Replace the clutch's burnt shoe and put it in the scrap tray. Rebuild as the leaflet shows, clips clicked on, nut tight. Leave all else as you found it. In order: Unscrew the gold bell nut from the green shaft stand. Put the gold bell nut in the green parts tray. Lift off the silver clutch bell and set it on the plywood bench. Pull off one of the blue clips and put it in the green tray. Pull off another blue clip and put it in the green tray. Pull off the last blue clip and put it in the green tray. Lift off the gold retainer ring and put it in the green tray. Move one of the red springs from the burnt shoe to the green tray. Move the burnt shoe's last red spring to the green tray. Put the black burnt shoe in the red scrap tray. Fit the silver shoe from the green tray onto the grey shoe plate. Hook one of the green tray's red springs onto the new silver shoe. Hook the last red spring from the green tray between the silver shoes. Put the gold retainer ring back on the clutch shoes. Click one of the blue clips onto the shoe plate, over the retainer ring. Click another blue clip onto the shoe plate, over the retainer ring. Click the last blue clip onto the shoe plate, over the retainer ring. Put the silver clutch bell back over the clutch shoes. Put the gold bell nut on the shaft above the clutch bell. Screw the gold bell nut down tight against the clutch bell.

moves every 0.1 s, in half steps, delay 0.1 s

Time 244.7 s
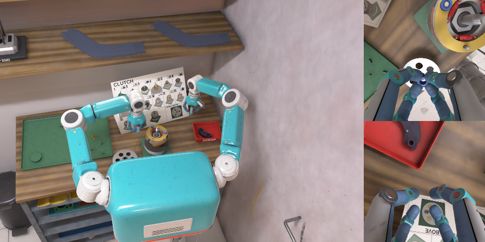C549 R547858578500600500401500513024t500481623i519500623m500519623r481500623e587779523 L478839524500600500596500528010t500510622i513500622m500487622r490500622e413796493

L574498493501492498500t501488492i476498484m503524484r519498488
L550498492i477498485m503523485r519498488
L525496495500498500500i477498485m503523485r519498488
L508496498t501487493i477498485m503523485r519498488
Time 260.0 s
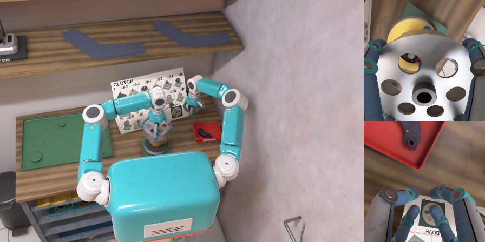C549 R547859578500600500401500514024t500481623i519500623m500519623r481500623e587779523 L500833525500600499600500494126t500571623i570500622m500432623r432500623e435791497

Li458502503m501539503r539502503
L499492497i458502503m501539503r539502503
Li458502503m501539503r539502503
L497496505i458503503m502539503r539503503
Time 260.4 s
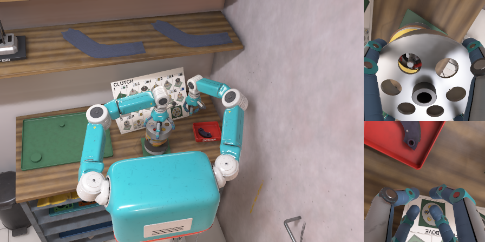C549 R547859578500600500401500513024t500481623i519500623m500519623r481500623e587779523 L502833527500600500600500494126t500571623i570500622m500432623r432500623e437791498

L486502525i458503503m502539503r539503503
L482510536499500502500i458503503m502539503r539503503
L489514521i458503503m502539503r539503503
L498514503i458503503m502539503r539503503
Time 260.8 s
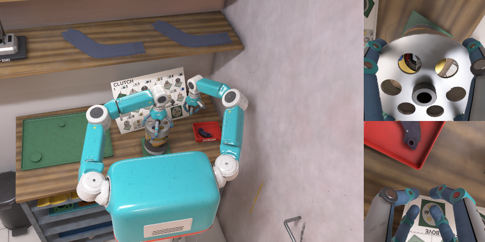C549 R547859578500600500401500514024t500481623i519500623m500519623r481500623e587779523 L500835531500600500600500494126t500571623i570500622m500432623r432500623e437792498

L500508496i458503503m502539503r539503503
L499506497i458503503m502539503r539503503
L501504498i458503503m502539503r539503503
L501502498i458503503m502539503r539503503
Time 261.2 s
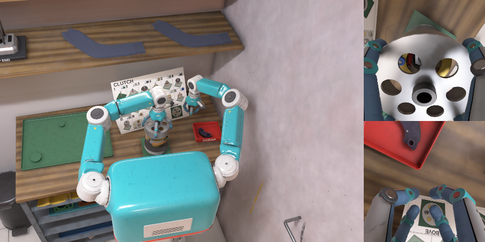C549 R547859578500600500401500513024t500481623i519500623m500519623r481500623e587779523 L500839532499600500600501494126t500571623i570500622m500432623r432500623e437794498

Li458503503m502539503r539503503
Li458503503m502539503r539503503
Li458503503m502539503r539503503
Li458504503m502539503r539504503
Li458504503m502539503r539504503
Lt501476505i457504503m502539503r539504503
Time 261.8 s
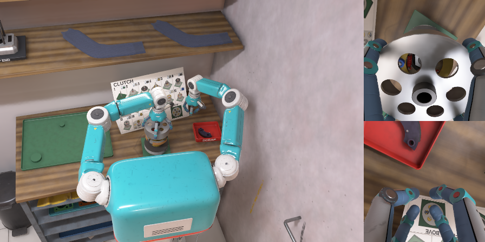C549 R547859578500600500401500514024t500481623i519500623m500519623r481500623e587779523 L500840532499600500600501494126t500571623i570500622m500432623r432500623e437795498

Li457504503m502539503r539504503
L499492497i457504503m502539503r539504503
Li457504503m502539503r539504503
Li457504503m502539503r539504503
Li457504503m502539503r538504503
Li457504503m502539503r538504503
L500500496i457504503m502538503r538504503
L500508496i457504503m502538503r538504503
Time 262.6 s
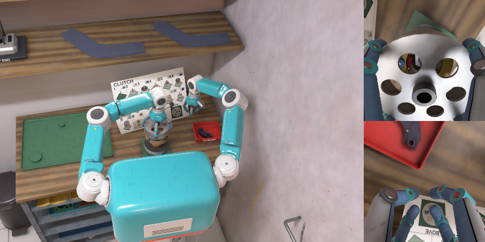C549 R547859578500600500401500514024t500481623i519500623m500519623r481500623e587779523 L500840532499600500600501494126t500571623i569500622m500432623r432500623e437795498

L499510497i457504503m502538503r538504503
L501508498i457504503m502538503r538504503
L501508498i457504503m502538503r538504503
L502506497i457504503m502538503r538504503
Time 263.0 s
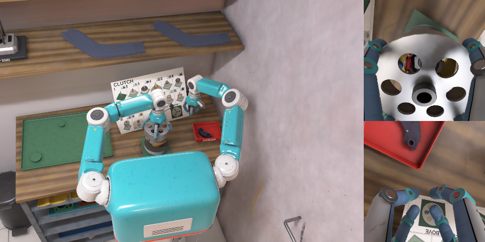C549 R547859578500600500401500514024t500481623i519500623m500519623r481500623e587779523 L500843532499600500600501494126t500571623i569500622m500432623r432500623e437797498

L500502496i457504503m502538503r538504503
L499496497i457504503m502538503r538504503
Li457504503m502538503r538505503
Li457504503m502538503r538505503
Li457505503m502538503r538505503
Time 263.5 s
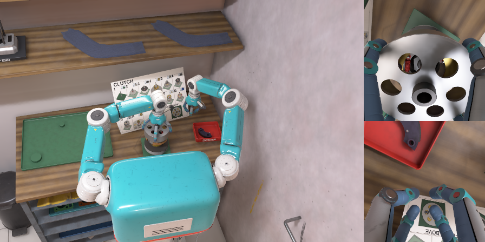C549 R547859578500600500401500513024t500481623i519500623m500519623r481500623e587779523 L500845532499600500600501494126t500571623i569500622m500432623r432500623e436798498

L501500498i457505503m502538503r538505503
L499508497i457505503m502538503r538505503
L500512496i457505503m502537503r538505503
L502512497t501475505i457505503m502537503r538505503
L500512496i457505503m502537503r538505503
